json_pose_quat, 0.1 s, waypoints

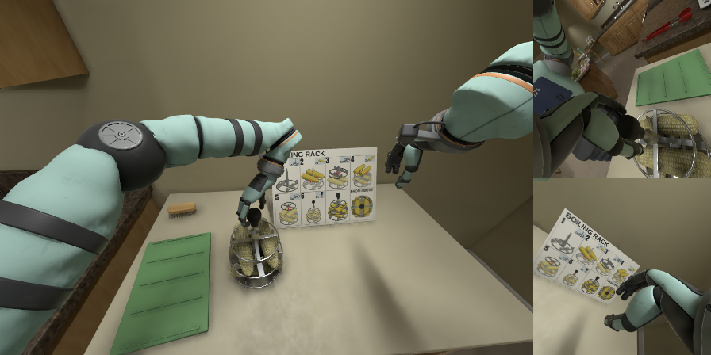R 394 -304 1228, 0 0 -100, 94 -34 0, 36, tips 13 15 105, 20 63 105, 5 64 105. L 432 -5 1095, 0 0 -100, 75 -66 0, 52, tips 13 -7 105, 20 -71 105, 5 -72 105. Base. Camera 120 -11 1443, 80 -7 -60, -8 -100 0
{"right": {"position": [0.394, -0.304, 1.228], "rotation": [0.000, 0.818, 0.576, 0.002], "gripper": 0.036, "thumb": [0.013, 0.015, 0.105], "index": [0.020, 0.063, 0.105], "middle": [0.005, 0.064, 0.105]}, "left": {"position": [0.432, -0.005, 1.095], "rotation": [0.002, 0.912, 0.410, 0.000], "gripper": 0.052, "thumb": [0.013, -0.007, 0.105], "index": [0.020, -0.071, 0.105], "middle": [0.005, -0.072, 0.105]}, "base": [0.000, 0.000, 0.000]}

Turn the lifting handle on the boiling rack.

{"right": {"position": [0.394, -0.304, 1.227], "rotation": [0.000, 0.815, 0.579, 0.001], "middle": [0.005, 0.063, 0.105]}, "left": {"position": [0.432, -0.004, 1.094], "rotation": [0.001, 0.787, 0.617, 0.000], "thumb": [0.013, -0.006, 0.105]}, "base": [0.000, 0.000, -0.001]}
